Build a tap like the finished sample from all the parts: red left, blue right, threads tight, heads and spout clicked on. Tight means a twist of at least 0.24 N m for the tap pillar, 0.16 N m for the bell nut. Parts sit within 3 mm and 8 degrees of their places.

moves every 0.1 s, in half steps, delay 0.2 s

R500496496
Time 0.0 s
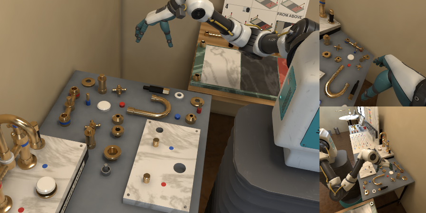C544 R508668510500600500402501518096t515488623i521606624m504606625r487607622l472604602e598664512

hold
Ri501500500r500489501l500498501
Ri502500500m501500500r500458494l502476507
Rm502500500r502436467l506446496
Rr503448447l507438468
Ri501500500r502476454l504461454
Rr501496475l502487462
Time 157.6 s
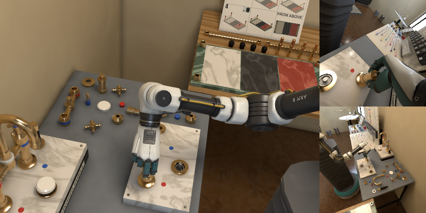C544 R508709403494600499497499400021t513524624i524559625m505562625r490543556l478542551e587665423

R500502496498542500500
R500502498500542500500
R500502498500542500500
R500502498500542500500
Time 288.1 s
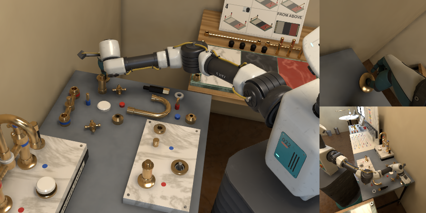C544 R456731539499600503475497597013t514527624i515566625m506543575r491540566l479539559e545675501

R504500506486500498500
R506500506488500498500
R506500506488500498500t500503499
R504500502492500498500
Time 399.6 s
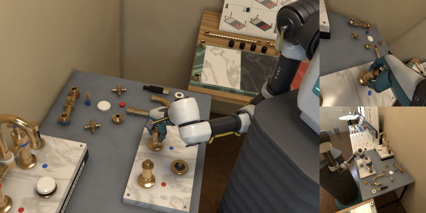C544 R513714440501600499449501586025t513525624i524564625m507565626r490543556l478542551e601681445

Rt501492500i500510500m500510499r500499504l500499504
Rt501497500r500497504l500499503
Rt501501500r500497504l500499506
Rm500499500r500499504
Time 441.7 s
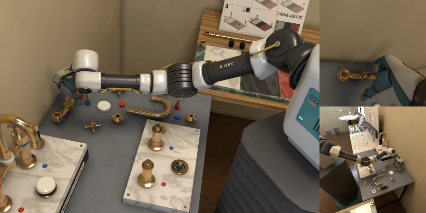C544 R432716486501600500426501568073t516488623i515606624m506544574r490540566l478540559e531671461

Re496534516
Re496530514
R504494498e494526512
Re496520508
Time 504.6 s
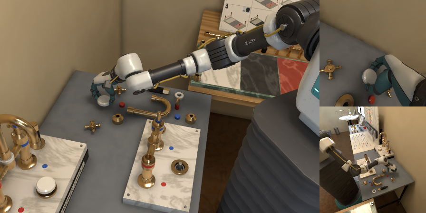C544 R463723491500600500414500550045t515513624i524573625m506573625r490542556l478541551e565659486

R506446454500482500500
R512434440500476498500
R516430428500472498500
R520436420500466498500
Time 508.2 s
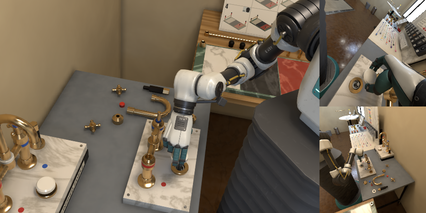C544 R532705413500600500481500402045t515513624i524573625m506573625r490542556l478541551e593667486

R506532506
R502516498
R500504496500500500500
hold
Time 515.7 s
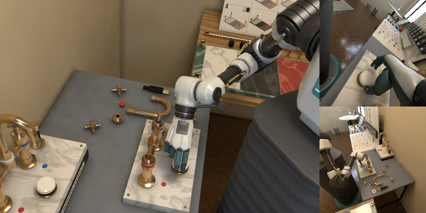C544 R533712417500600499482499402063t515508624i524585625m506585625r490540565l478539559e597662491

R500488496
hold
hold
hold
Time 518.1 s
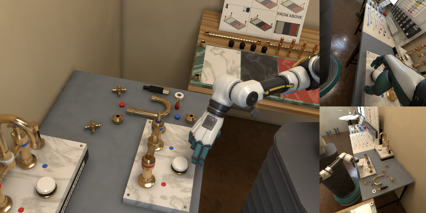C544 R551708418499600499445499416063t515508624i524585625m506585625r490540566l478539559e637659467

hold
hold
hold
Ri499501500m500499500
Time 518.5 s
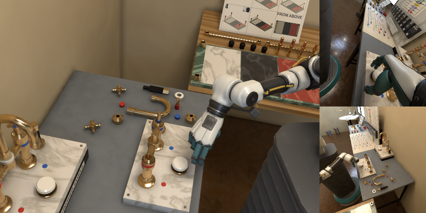C544 R551708418499600499445499416063t515508624i524585625m506585625r490540566l478539559e637659467

Rt500495501i497506501m499489498
Rt500488501i495513501m498467480
Rt500483499i494516499m499461461
Rt501485498i494513497m501472455
hold
Rt500496499m501499488
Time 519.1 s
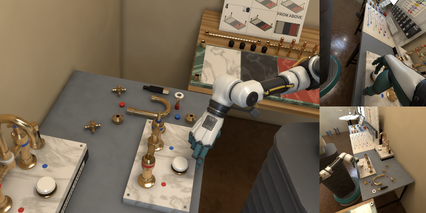C544 R551708418499600499445499416064t515497625i519598626m505554606r490540566l478539559e637659467

Rm500500496
hold
hold
hold
hold
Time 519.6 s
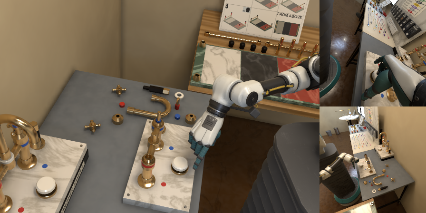C544 R551708418499600499445499416072t515488623i515605623m506544575r490540566l478539559e637659467

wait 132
R494498502500496500500t500506501i500488502
R490498508500492500500t500511501i500481502
R482500518502484500500t500514501
R476502528502476498500t500513500i500488500
R468500538502468498500t500512500i500488500
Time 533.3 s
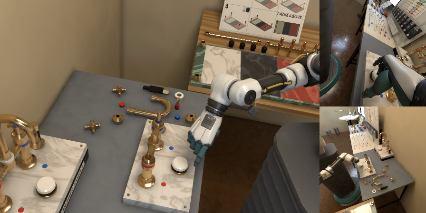C544 R550708420499600499449499414057t515496624i515591626m506544575r490540566l478539559e635657469

R464498544502464498500t500513500i500488500
R462498552502464500500t500513500i500488500
R464500560500464500500t500511500i500495500
R472502576500466500500t500509500i500496500
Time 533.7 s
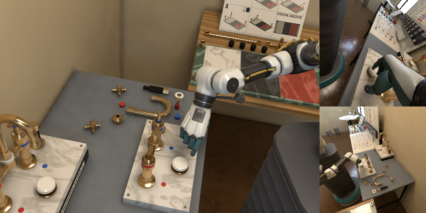C544 R544709428500600500468500405034t515511624i516577626m506544575r490540566l478539559e625652477

R480504592500468500500t500501500i500495499m500500499
R488506600500472500500t500501500i499498500
R490508604500476500500t500502499i500496499
R490506602500482500500t500509499i500493499m500500498r500500498l501500499
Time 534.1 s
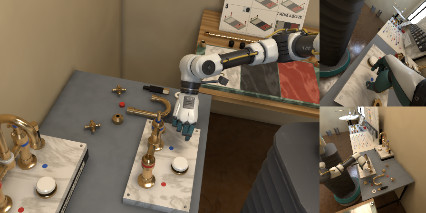C544 R539710442500600500488500401022t515521624i516571625m506544575r490540566l478539559e615645482

R490502602502486498500t500502500i500498500m500500501r500500501l501500500
R488500602t500506499i500495499m500500499r500500499l500500499
R486502602t500497501i499505501m500500502r500500501l500500501
R486502600m500500501
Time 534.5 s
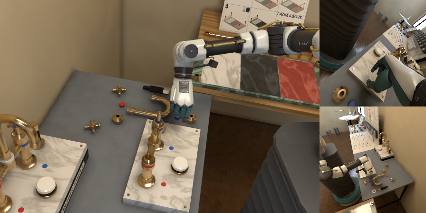C544 R537711463500600500502500400015t515525624i516566625m506544573r490540565l479539559e609641484

R486504596t500497501
R492506588502502500500
R498510578502506500500
R502508558
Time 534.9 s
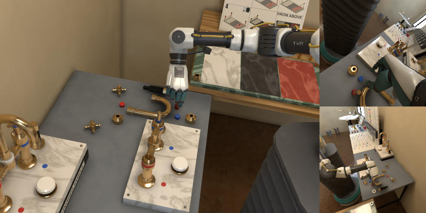C544 R534712485500600500503500400019t515523625i515570626m506544574r490540566l479539559e601642482

R504506534502504500500
R504500514
hold
hold
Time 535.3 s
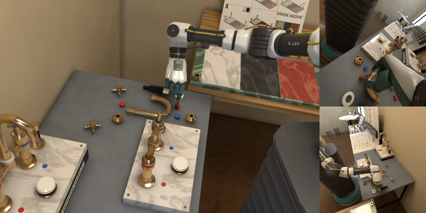C544 R534715496500600500500500400019t515523625i515571626m506544574r490540566l479539559e594644480

hold
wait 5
R504494496
hold
hold
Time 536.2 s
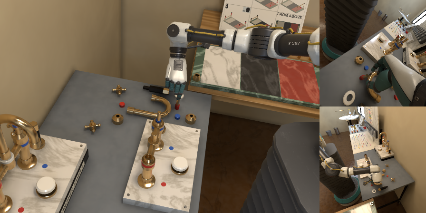C544 R534715496500600501500501400019t515523625i515571626m506544574r490540566l479539559e594644480

hold
R504500496
R506506494
R508516494
R508524494
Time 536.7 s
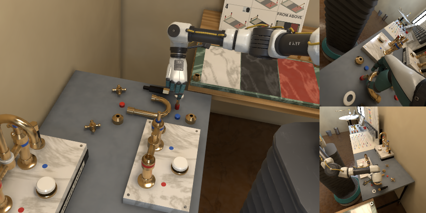C544 R535715496500600501499501400019t515523625i515571626m506544574r490540566l479539559e595643480

R506528494
R504528494
R504520496
R502512496
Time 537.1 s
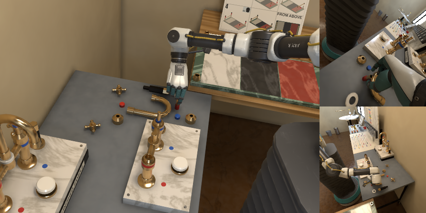C544 R536720496500600501499501400019t515523625i515571626m506544574r490540566l479539560e594646478

hold
hold
hold
hold
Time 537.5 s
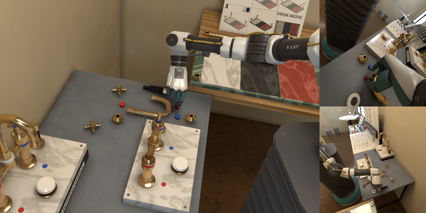C544 R536723496500600501499501400019t515523625i515571626m506544574r490540566l479539560e592648476

hold
R500496498
R498496500
hold
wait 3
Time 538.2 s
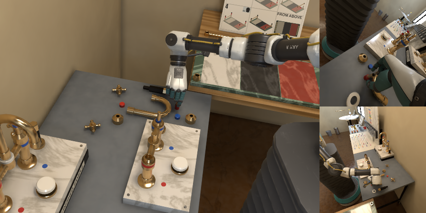C544 R535723496500600501500501400019t515523625i515571626m506544574r490540566l479539560e591648476

hold
Rt500507500i500494500
hold
Ri500494500
Rt500505500i501494500
Rt500504500i501494500
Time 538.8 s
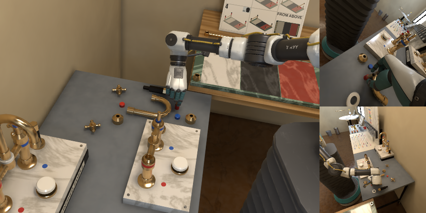C544 R535723496500600501500501400011t515528625i515566626m506543574r490540566l479539560e591648476

Rt500505500i501494500
Rt500505500i500494500
Rt500505500i500494500
Rt500501499i500497499
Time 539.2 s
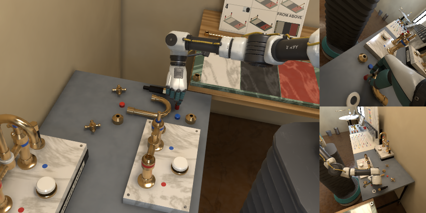C544 R535723496500600501500501400003t515533625i516559626m506543574r490540566l479539560e591648476

Rt500506498i501494498m500500499r500500499l500500499
Rt501510496i502490496m500500497r500500497l500500497
Rt501512496l501500497
Ri502489496m500500497r500500497
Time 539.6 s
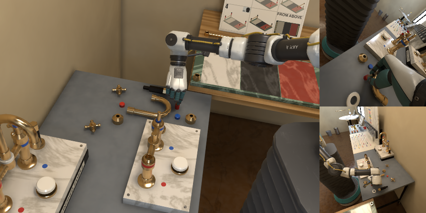C544 R535723496500600501500501400002t515534625i516557626m506544574r490540566l479539559e591648476

Rt501511497m500500497r500500497l501501498
Rt501510497m500500497l500500498
Rm500500497r500500497l500500498
Rm500500497r500500497l500500498
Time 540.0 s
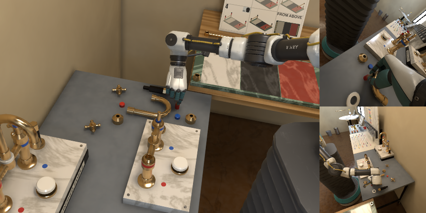C544 R535723496500600501499501400000t515535624i516557626m506544570r490540562l479540556e591648476

hold
R502492496m500500497r500501497l500501498
R502488496
R502480498m500500497l500501498
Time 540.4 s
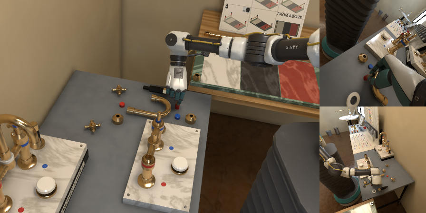C544 R535723496500600501500501400000t515535624i516557626m506544567r490540559l479540553e591648476

R502474498
R502468498m500501498r500501499l500501499
R502466496
R502466496
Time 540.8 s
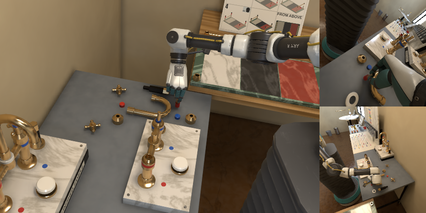C544 R535720496500600501500501400000t515535624i516557626m506544564r490541557l478541551e593646477

R504470496r499502499
R502476496
R502484496
R500490496
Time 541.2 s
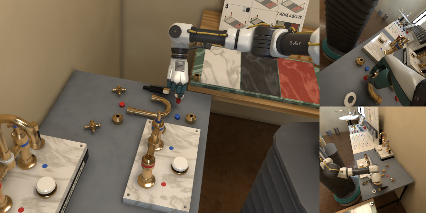C544 R536714496500600501500501400001t515535624i516557626m506545563r490542556l478542551e596643481

hold
hold
hold
R502496498
hold
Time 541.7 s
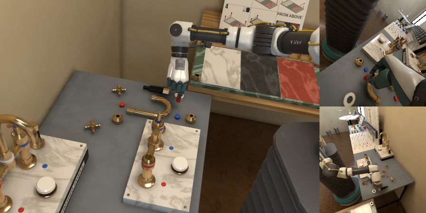C544 R535713496500600501500501400001t515535624i516557626m506545563r490543556l478542551e597642482

hold
R494492494500502500500
R484486490500504500500
R466474484500506500500
R450460478500510500500
R438450474500514500500
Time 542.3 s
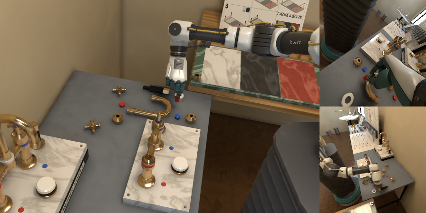C544 R534712495500600501498501400001t515535624i516557626m506545563r490543556l478542551e596642481

R434446472500516500500
R432446466500516500500
R432446458500518502500
R438450446500520502500t502509498i501491497
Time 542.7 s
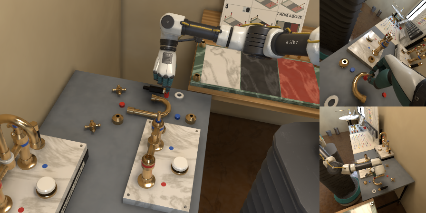C544 R521703490501600500488500401001t515535624i516557626m506545563r490543556l478542551e590642479

R448454436502520500500t501506499i500494498m500500501r500500501
R458458424500522500500t501505499i500495499m500499502r500499502l501499502
R462458420500524500500m500499503r500499503
R464460418500524500500t501506498i501494498m500499503l501499502
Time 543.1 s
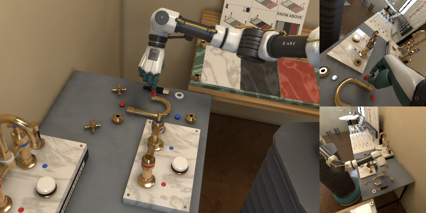C544 R509694479501600501475501403002t515534625i516557626m506545563r490543556l478542551e585644476

R462460418500522502500i501495498
R462462420500522502500r500500501l500500501
R466466418498522502500t501505499m500500501l500500501
R476474412498518500500i501494498
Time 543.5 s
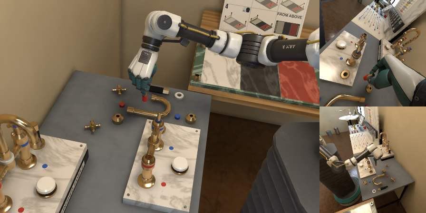C544 R501687464500600501460501408001t516535624i516558626m506544567r490542559l479540553e585647473

R486482406500516500500
R492488404500514502500
R496492404500514502500
R496492404498512502500
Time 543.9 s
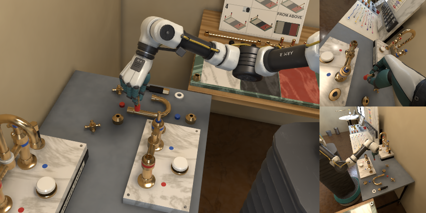C544 R496682446500600500449500414001t516534625i516557626m506544567r490542559l478540554e582654466

R496494404498512502500
R502494406498512502500
R512496408500510502500
R528500412500508500500
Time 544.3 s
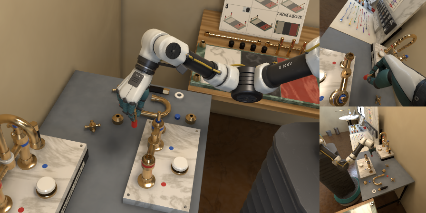C544 R495682430499600499442499418001t516534625i516557626m506544567r490542559l478540554e580663452

R540502418500508500500t500506498r500499501
R548502428500506502500
R548502440500504502500t500507498
R538502456t500508498i501493498m500500499r500501499
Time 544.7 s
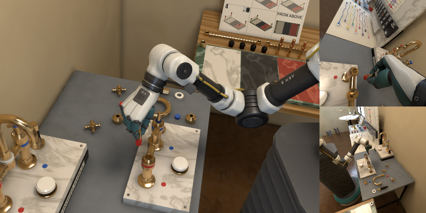C544 R501682411499600499437498423001t516535625i516557626m506544567r490541560l478540554e582672435

R524500470i501492498m500500498r500501498l500500499
R512498486t500507498i501493498m500501498l500501498
R504498494t500505498i501494498l500500499
Rm500500501l501500500
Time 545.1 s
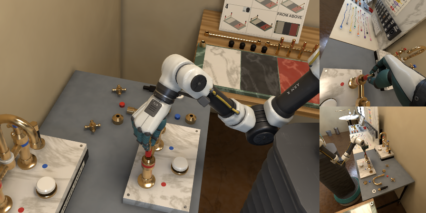C544 R507683403498600499436498424000t516535625i516557626m506544566r490542559l478540554e588677423

Rr500500501l501499501
Rm500499502l501500501
hold
hold
hold
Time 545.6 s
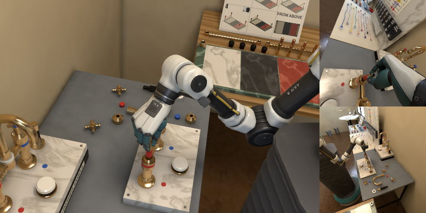C544 R507683403498600499436498423001t516534624i516557626m506544567r490542559l479540553e588677422

R500500500
R502502502
R502506502
R502504500
R502502498
R502500498
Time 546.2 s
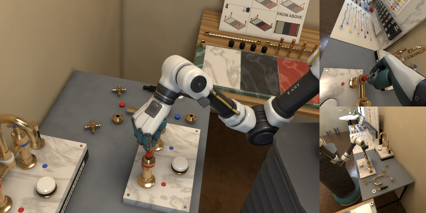C544 R507684403498600499436498423001t516535624i516557626m506544567r490542560l479541554e588677423

hold
R502498498
hold
hold
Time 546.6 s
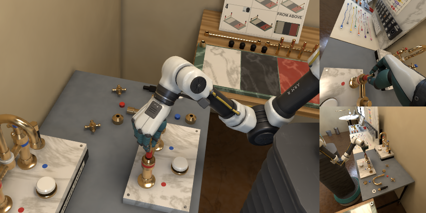C544 R507685403498600499436498423001t516535624i516557626m506544567r490542560l479541554e589678423

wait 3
R502500498
hold
R502502498
R500502496
R500504496
R500502498
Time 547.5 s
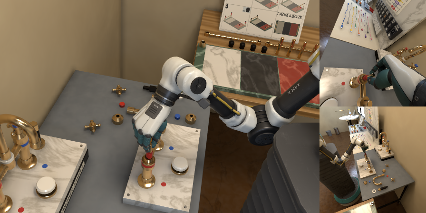C544 R508685404498600499436498423001t516535624i516557626m506544567r490542560l479541554e589678423

R502504498
R502506498
R502506498
R502506498
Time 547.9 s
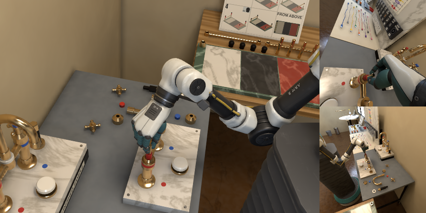C544 R507686403498600499436498423001t516535624i516557626m506544567r490542560l479541554e590678423

R500506498
R500506496
R500504496
R500504498
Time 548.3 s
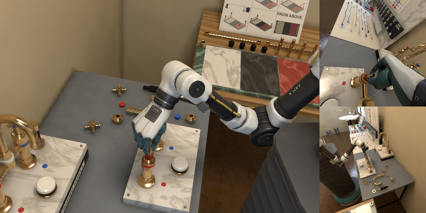C544 R507688403498600499436498423001t516535624i516557626m506544567r490542560l479541554e591678423

hold
R502502500
hold
R502500498
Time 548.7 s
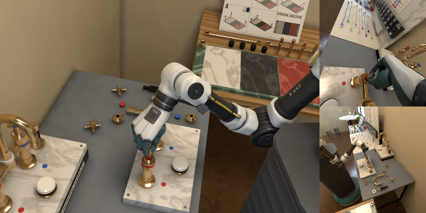C544 R507690403498600499436498423001t516535624i516557626m506544567r490542560l479541554e591678422

hold
hold
hold
Rt499503499i500497499
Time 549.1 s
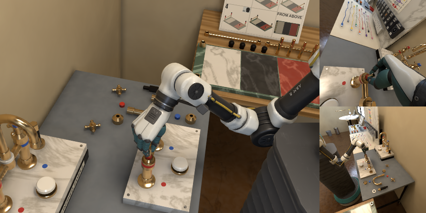C544 R507690403498600499436498423001t516535624i516557626m506544567r490542560l479541554e591678422

Rt501500500i500500501
Rt500498500i500502500
Rt501496500i500504500
Rt500489500i499512499m500500502r500499502l500499501
Rt500488500i499513499r500500502l500498502
Rt499492500m500501503r500500503l500498503
